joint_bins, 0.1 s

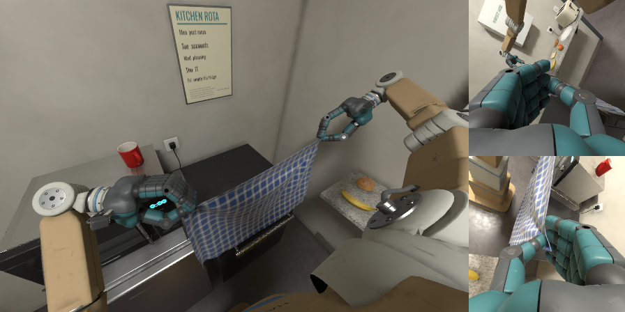R joints 16 84 41 120 -109 -56, 383 -669 443, 27 66 -70, 84 19 50, 0, tips 0 -13 180, 43 7 184, 14 7 184, -14 7 184, -43 7 184. L joints 25 -4 103 88 -111 -23, 370 -76 438, -40 -89 -20, -41 37 -83, 0, tips 0 16 180, 43 -4 183, 14 -4 183, -14 -4 183, -43 -4 183. Torso joints 739. Head -31 39. Camera 90 -52 798, 66 -40 -63, -52 -85 0

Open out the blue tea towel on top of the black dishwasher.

124 128 132 128 135 129 0 128 128 128 128 128 128 128 128 128 128 128 128 128 128 128 128 127 124 125 127 122 0 128 128 128 128 128 128 128 128 128 128 128 128 128 128 128 128 128 128
